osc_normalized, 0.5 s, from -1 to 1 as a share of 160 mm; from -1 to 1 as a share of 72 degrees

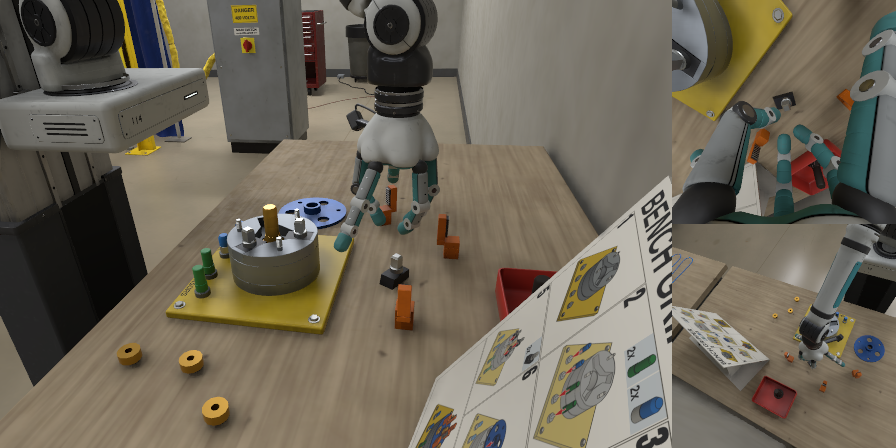R 584 -122 102, -1 0 -100, 98 -20 -1, 25, tips 0 -21 147, 113 -37 129, 12 17 146, -12 17 147, -109 -35 133. Base. Camera 626 -697 392, -19 87 -46, 98 20 -4

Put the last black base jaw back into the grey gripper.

[0.031, 0.010, -0.178, -0.003, 0.000, 0.072, 0.68, 0.000, 0.000, 0.000, 0.000, 0.000, 0.000, 0.000, 0.000, 0.000, 0.000, 0.000, 0.000, 0.000, 0.000, 0.000, 0.000, 0.000, 0.000]
